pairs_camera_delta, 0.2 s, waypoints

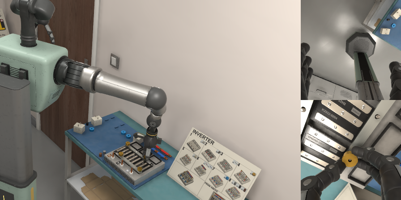R -14 309 1810, -14 87 48, 14 -46 88, 13, tips 0 -17 144, 23 10 146, 0 14 146, -23 96 135. L -614 -350 1864, -14 86 49, 93 28 -22, 126, tips 0 76 145, 23 -74 147, 0 -74 147, -23 -74 147. Base. Camera 1239, 14 -86 -49

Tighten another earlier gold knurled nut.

R: position x=+0 y=+0 z=-2 rotation rx=-1.1 ry=+6.9 rz=+4.0 grip=-13 thumb thumb_x=+0 thumb_y=+16 thumb_z=-7 index index_x=+0 index_y=-12 index_z=-5 middle middle_x=+0 middle_y=-13 middle_z=-5 ring ring_x=+0 ring_y=-7 ring_z=+5 | L: position x=+0 y=+0 z=+0 | base forward=+0 left=+0 turn_left=+0.0
